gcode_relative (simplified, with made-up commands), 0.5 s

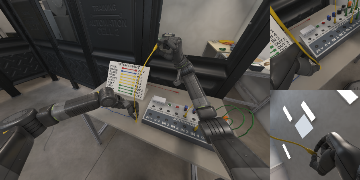R 541 -94 1304, 31 91 28, -63 -3 78, 2, tips 18 33 107, 19 56 109, 7 45 63, -10 43 56, -22 42 51. L 433 -6 936, -24 -26 -94, -76 64 1, 0, tips 15 -38 125, 16 -54 126, 6 -45 63, -10 -42 56, -22 -41 51. Base. Head 0 34. Camera 107 0 1384, 79 0 -61, 0 -100 0

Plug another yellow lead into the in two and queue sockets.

T1 G91 G1 X0.2 Y1.6 Z-0.2 A-0.4 B0.2 C0.0 S0.0
T2 G91 G1 X0.4 Y1.5 Z0.5 A0.1 B-0.2 C0.1 S0.0
M100 (base) -30.9 -46.0 -6.6
